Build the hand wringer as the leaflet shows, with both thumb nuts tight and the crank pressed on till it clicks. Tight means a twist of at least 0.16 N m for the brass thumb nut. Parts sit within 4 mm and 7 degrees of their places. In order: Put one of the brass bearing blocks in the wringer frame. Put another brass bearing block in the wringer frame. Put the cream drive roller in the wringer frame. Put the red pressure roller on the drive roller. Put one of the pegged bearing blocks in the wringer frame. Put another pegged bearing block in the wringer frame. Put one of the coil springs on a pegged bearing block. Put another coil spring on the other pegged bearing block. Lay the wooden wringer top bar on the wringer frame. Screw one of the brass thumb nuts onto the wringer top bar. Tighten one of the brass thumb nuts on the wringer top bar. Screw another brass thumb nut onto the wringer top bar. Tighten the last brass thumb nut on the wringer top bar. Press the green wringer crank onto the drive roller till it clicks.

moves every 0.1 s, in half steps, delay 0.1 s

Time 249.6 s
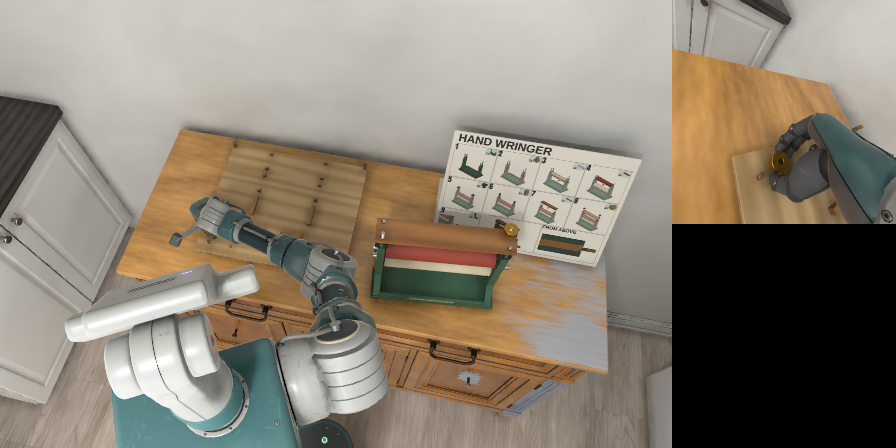C561 R410807419499600501443499582026t515523624i524566626m506564625r490540566l479540559e493740353

Rt501510498i500494499m500498499r500500498l500500498
R499496497i500495499m500499499r500500497
R499492497t501509499i499495499m500497499r500500497l501500497
R499484497t501510498i499493498m500496499r500500497
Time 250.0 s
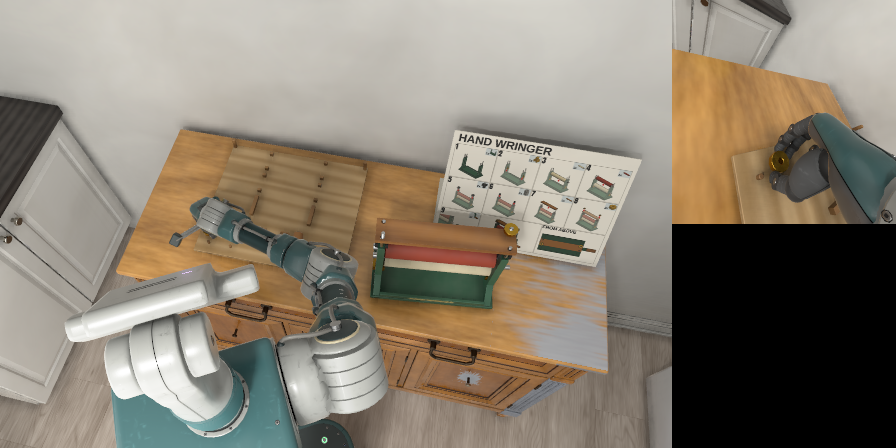C561 R410806419499600501443499582023t515526624i524565626m506564625r490540564l479540557e493740354

R501472498500496500500t501511498r500500497l501501498
R503460497498488499500t501512498i499492498m500495499r500500497l500500498
R506450494499474497500t501512497i498492498r500500497l500500498
R511448491499464497500t501513497i498491498m500495498l500500498
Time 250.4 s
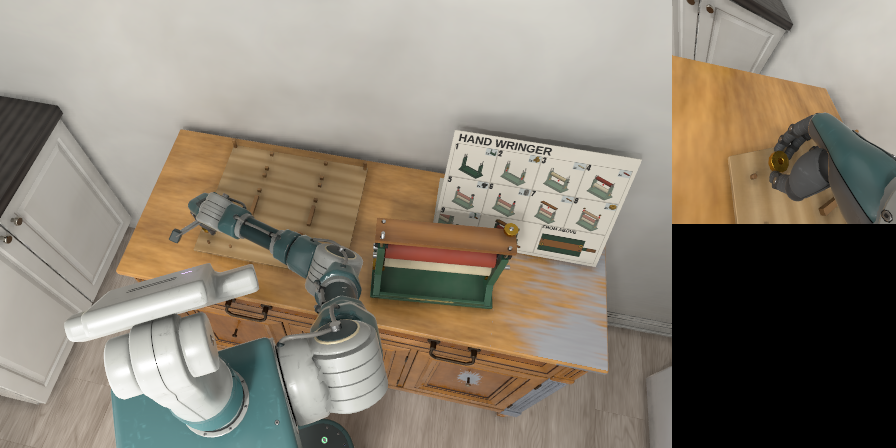C561 R411799418500600500437500577022t515526624i524565626m506563625r490540560l479540554e497738356

R518448489498460499500r500501497l500501498
R524448489496460499500t502515496i499490497m500494497l500501498e546466529
R529450488496460499500t502517495i498489496l500501498e544464528
R531450489496460499500r499501499
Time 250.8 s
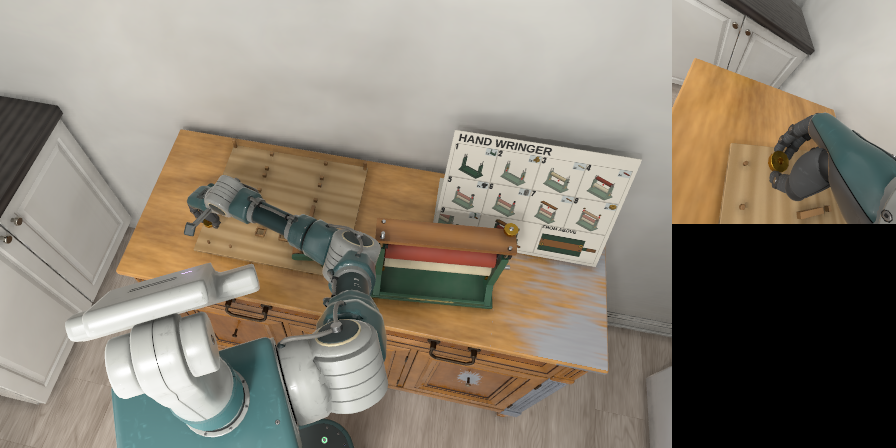C561 R416789417501600499418501557022t515526624i524564626m506562624r490541557l478541552e506732361

R533452487496460501500l500501499
R534452485496460501500r500501499
R538456486496460499500
R538454486496458499500
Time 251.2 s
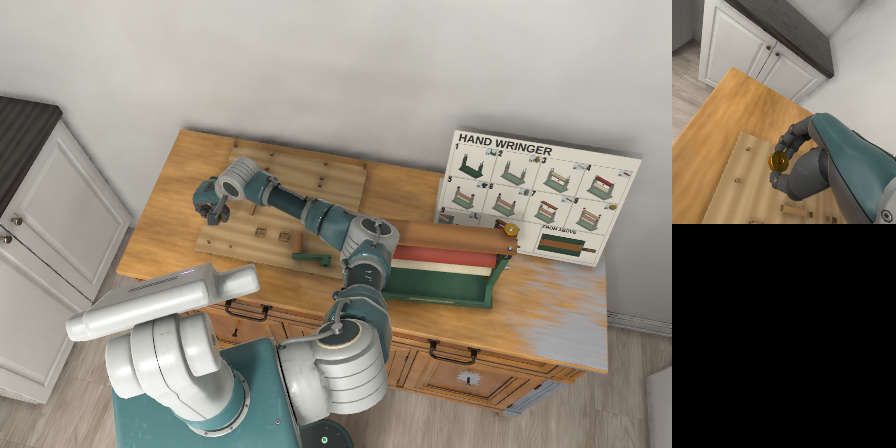C561 R423780414502600498406503533022t515527624i523564625m506562624r490542556l478542551e514726364

R538454485496458501500
R540454485496460501500
R542456486496460501500
R544456486497460501500
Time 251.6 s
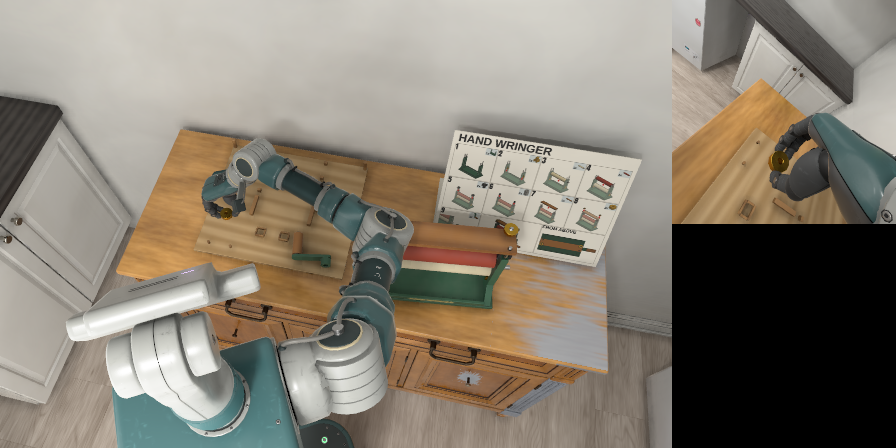C561 R431772412503600497400503505022t515527624i523564625m506562624r490542556l478542551e519722366

R545456484497460501500
R546456485497460501500
R546456485496460499500
R547456483496460499500
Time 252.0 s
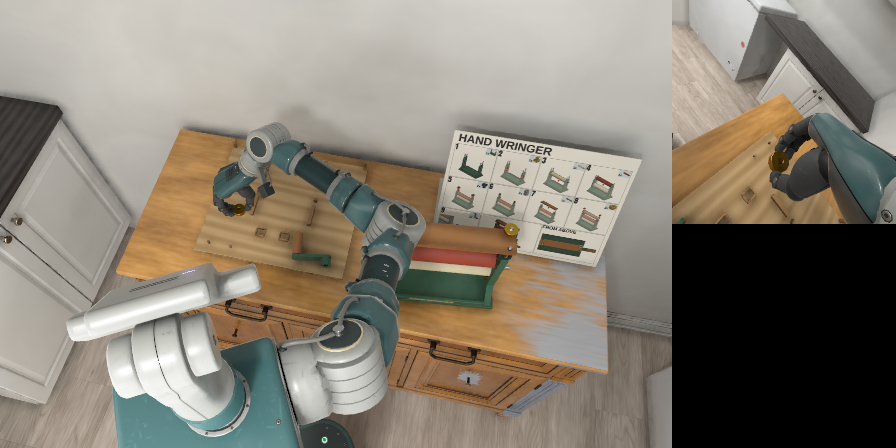C561 R440763409503600496403502477022t515527624i523564625m506562624r490542556l478542551e524718367

R549456484496460501500
R551456484497460501500
R551456484497460501500
R551456482497460501500
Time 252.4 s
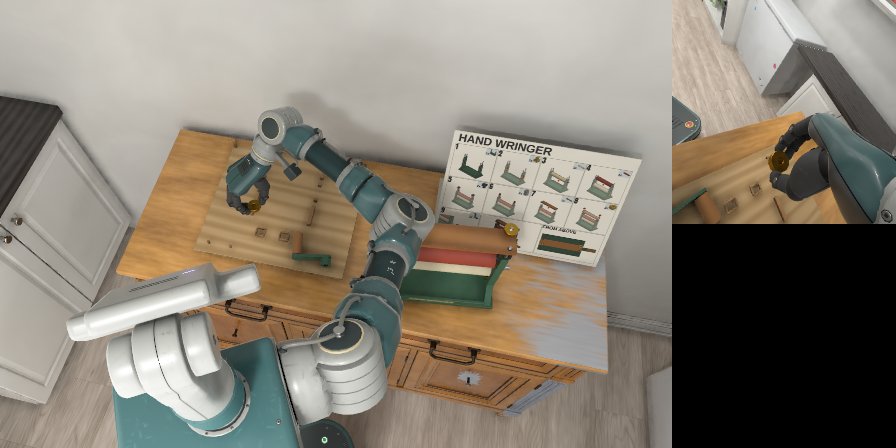C561 R451754407503600496413500451022t515527624i523564625m506562624r490542556l478542551e527714367

R553456483497460501500
R555454484498462499500e517470507
R555454484498460499500
R558456482497460501500
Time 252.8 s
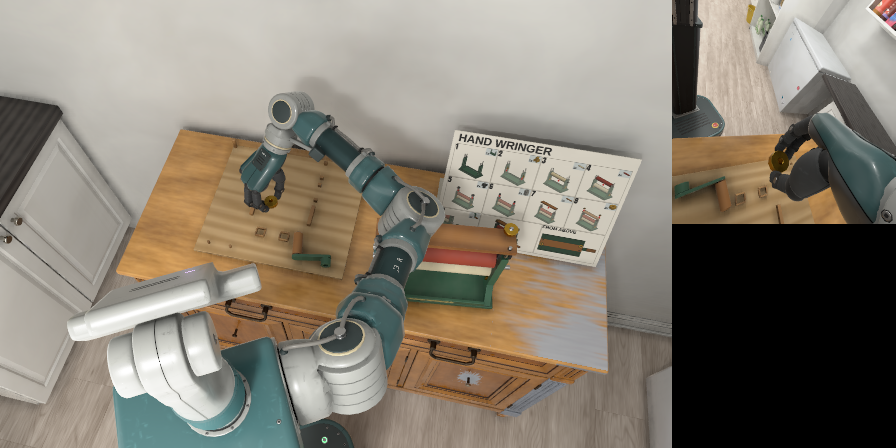C561 R462746404503600496429499429022t515527624i523564625m506562624r490542556l478542551e531709368

R558456480497460501500e522466503
R560456481497460501500e530450503
R562454482498460499500e532440504
R565454480499460502500e533440502
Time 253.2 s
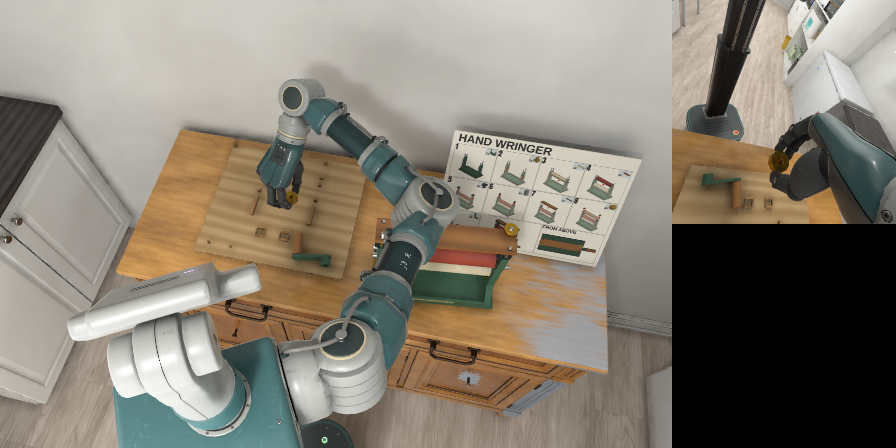C561 R474737400502600496452498413022t515527624i523564625m506562624r490542556l478542551e537700369

R565454480499460502500e535440496
R567454479499460502500e536444490
R568454477499462502500e535442490
R570454478499460502500e541430481
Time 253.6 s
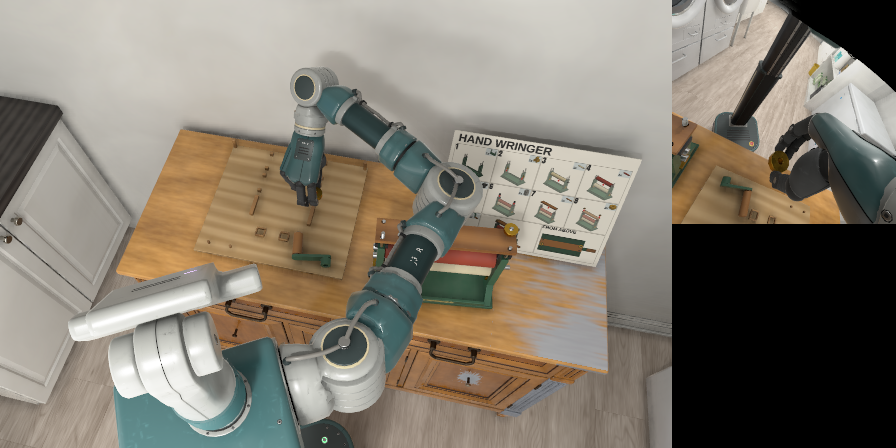C561 R488728397502600497477497403022t515527624i523564625m506562624r490542556l478542551e545688367

R572454476500460500500
R577454475500460500500e539404470
R578456472499460502500e538400464
R583464467499462502500e541408454
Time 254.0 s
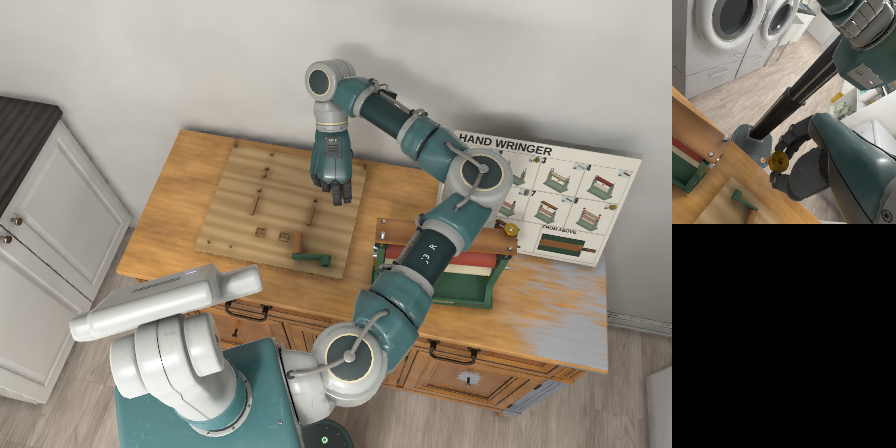C561 R503719392501600498505498400022t515527624i523564625m506562624r490542556l478542551e553670361

R587478462501460503500e543430448
R578508463502460501500e539462454
R557548465502460501500e531498468
R533584475502462501500e519520485
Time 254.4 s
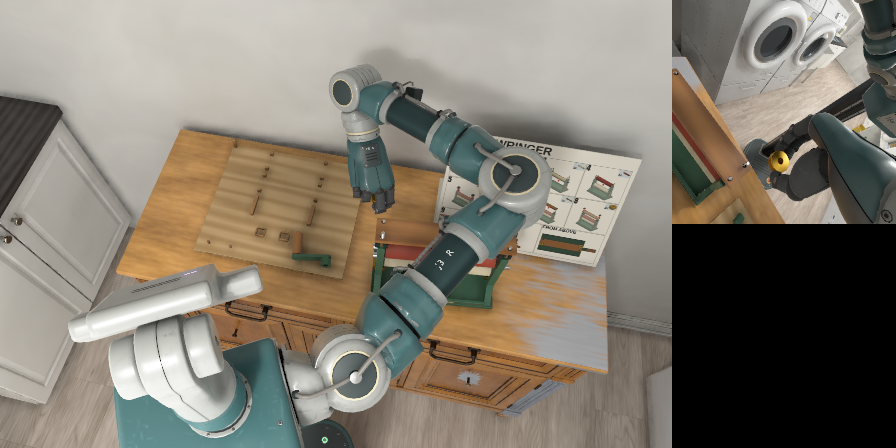C561 R519721385500600500532500405022t515527624i523564625m506562624r490542556l478542551e561662352

R514598483502462501500i499489497m500495499r499501499
R503594490502468501500
R498578493502478501500
R497552495502490501500
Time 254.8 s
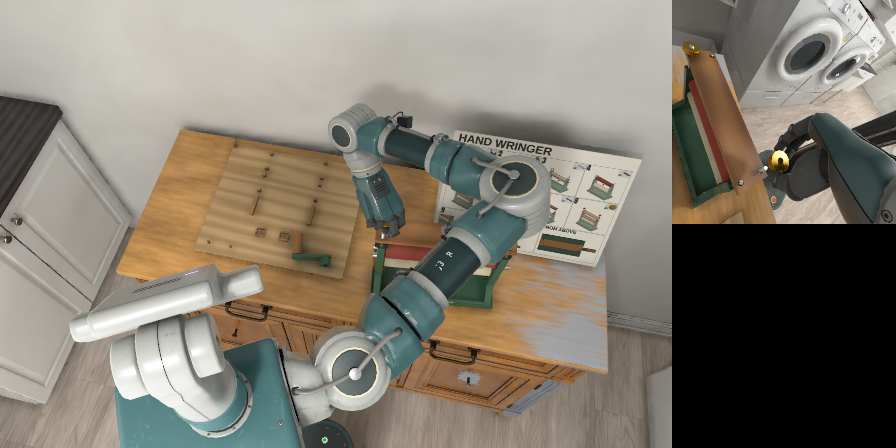C561 R521740384499600500552501415022t515527624i524565626m506563625r490543556l478542551e562667353

R499522497
R499504497
hold
hold
R497500497
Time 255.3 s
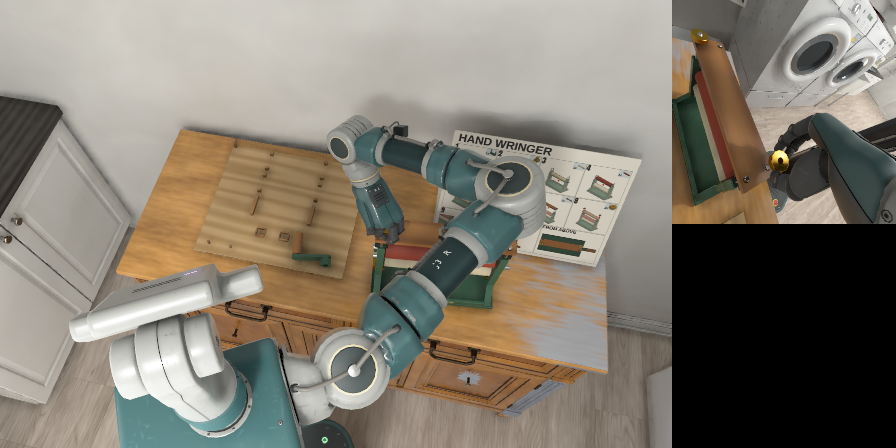C561 R521743384499600501553501415022t515527624i524565626m506563625r490543556l478542551e561668353

R495502496500498500500
R495504496
R497506497
R499506497
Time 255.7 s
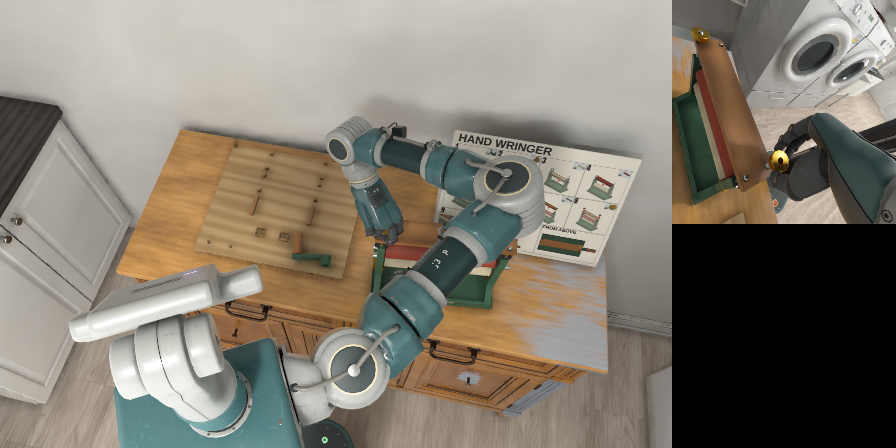C561 R520744384499600501554501416022t515527624i524565626m506563625r490543556l478542551e561668354

R499506497
R499504497
R497506495
hold
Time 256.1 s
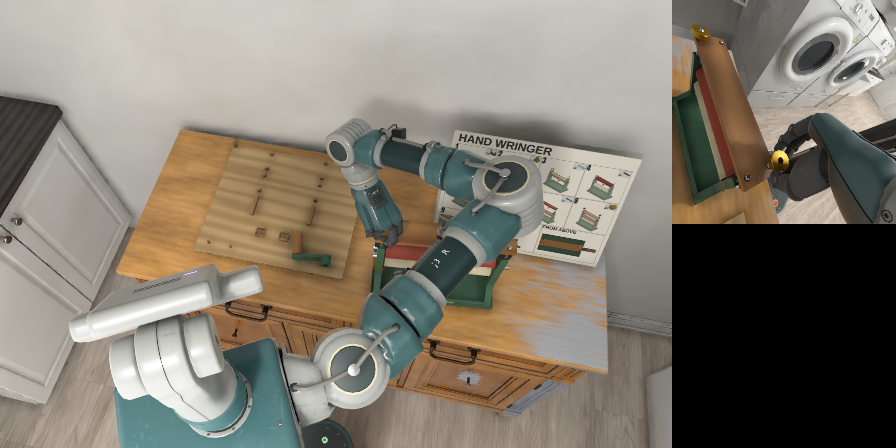C561 R520745384499600501554501416022t514527624i524565626m506563625r490543556l478542551e561668354

R499502497
hold
hold
R499504497t503516496i498488496m499494497
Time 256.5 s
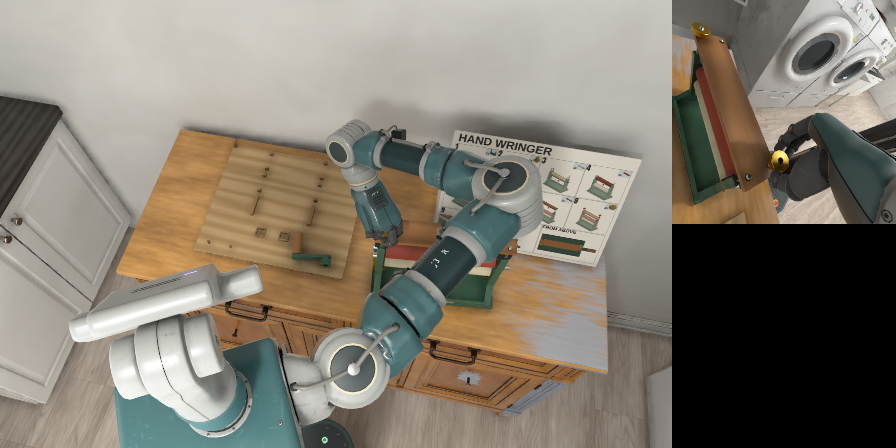C561 R520746384499600501554501416022t514527624i524565626m506563625r490543556l478542551e560669354

R499510497501500498500
R499512497
R497512497
hold
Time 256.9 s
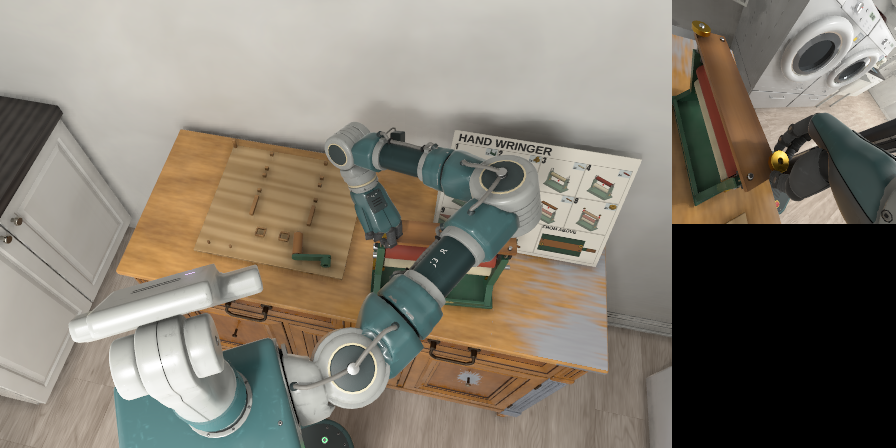C561 R520748384500600501554501416021t515527624i525564625m505562625r490543556l478542551e560669355

R499502497
hold
hold
R501498498502544501500e509498490
R501498498501590503500
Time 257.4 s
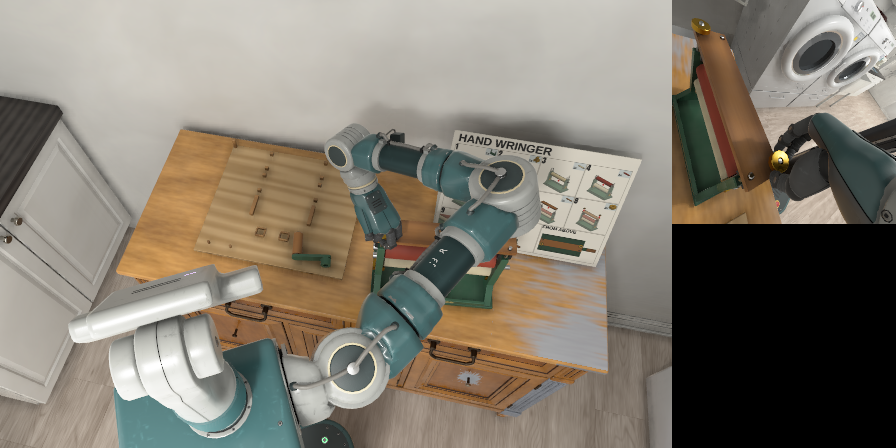C561 R520748383500600501553501415021t515527624i525564625m505562624r490543556l478542551e560669355

R502496501499616502500
R503496499499618502500
R501496498500618500500t505517495
R501496498500618500500
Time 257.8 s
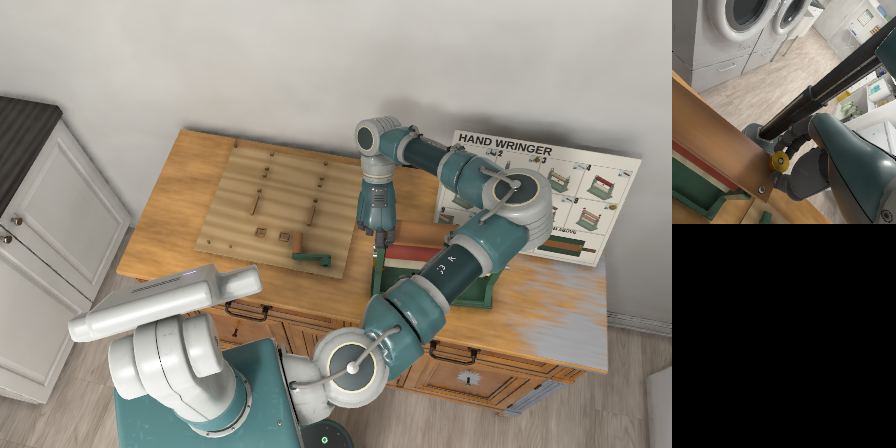C561 R520748384499600501479501402021t513527624i525564625m505563625r490543556l478542551e568673346

R499496497499618502500
R499496497499618502500
R499496496500618500500
R499496496500618500500
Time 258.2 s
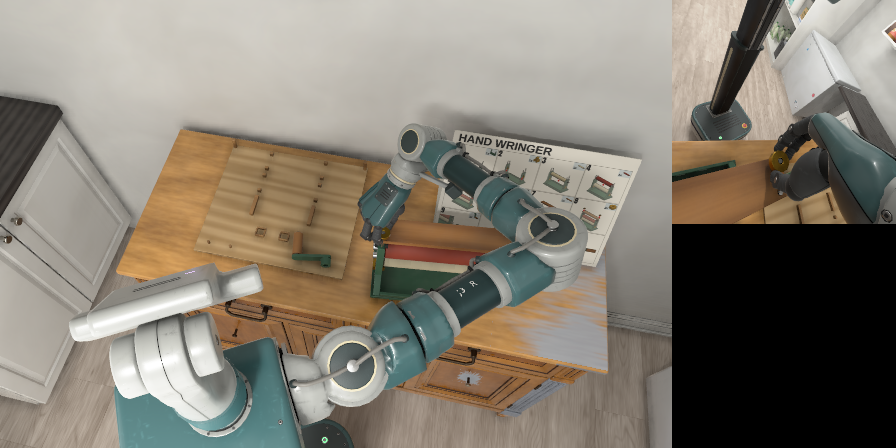C561 R520748385499600501415500448021t514527624i525564625m505563625r490543556l478542551e578679329

R499496496500618500500
R497496495500616500500e529532392
R497496495502606501500
R497496495502596501500
